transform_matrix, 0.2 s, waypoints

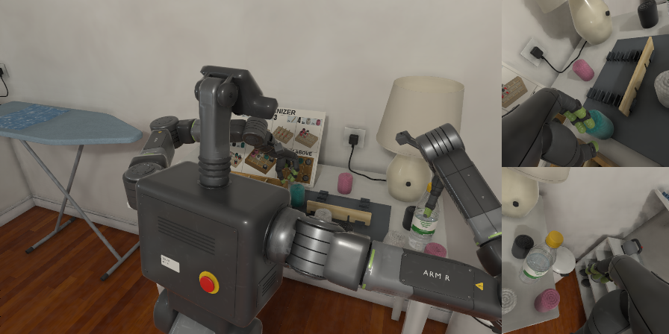R 410 -415 233, 0 0 -100, 86 -50 0, 96, tips 15 -12 123, 21 106 124, 4 106 125, -13 107 122, -28 104 102. L 495 49 135, 0 -3 -100, -88 48 -1, 17, tips 15 -31 124, 23 -62 125, 6 -64 126, -10 -40 66, -21 -39 60. Camera -417 -391 738, 74 47 -48, 52 -85 -4
right matrix: 0.503 0.864 -0.003 0.410 0.864 -0.503 0.003 -0.415 0.001 -0.004 -1.000 0.233; gripper: 0.096; thumb: 0.015 -0.012 0.123; index: 0.021 0.106 0.124; middle: 0.004 0.106 0.125; ring: -0.013 0.107 0.122; little: -0.028 0.104 0.102
left matrix: -0.477 -0.879 -0.001 0.495 -0.879 0.476 -0.032 0.049 0.029 -0.015 -0.999 0.135; gripper: 0.017; thumb: 0.015 -0.031 0.124; index: 0.023 -0.062 0.125; middle: 0.006 -0.064 0.126; ring: -0.010 -0.040 0.066; little: -0.021 -0.039 0.060

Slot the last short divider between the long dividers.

right matrix: 0.503 0.864 -0.004 0.409 0.864 -0.503 0.003 -0.415 0.000 -0.005 -1.000 0.233
left matrix: -0.333 -0.943 -0.001 0.502 -0.943 0.333 -0.023 0.013 0.022 -0.007 -1.000 0.131; middle: 0.006 -0.063 0.126; ring: -0.010 -0.040 0.065; little: -0.021 -0.039 0.059
